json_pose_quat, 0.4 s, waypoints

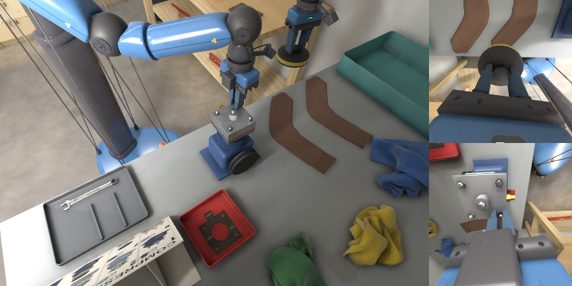R 629 7 1079, 1 0 -100, -94 33 -1, 12. L 689 298 1107, 0 0 -100, -60 -80 0, 36. Base. Camera 830 -452 1589, -29 49 -82, 86 51 0
{"right": {"position": [0.629, 0.007, 1.079], "rotation": [0.002, -0.578, 0.816, -0.002], "gripper": 0.012}, "left": {"position": [0.689, 0.298, 1.107], "rotation": [0.002, 0.948, -0.319, 0.000], "gripper": 0.036}, "base": [0.000, 0.000, 0.000]}

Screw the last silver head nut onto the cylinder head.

{"right": {"position": [0.628, 0.007, 1.079], "rotation": [-0.002, -0.574, 0.819, 0.000], "gripper": 0.023}, "left": {"position": [0.688, 0.298, 1.108], "rotation": [0.002, 0.948, -0.319, 0.001], "gripper": 0.000}}
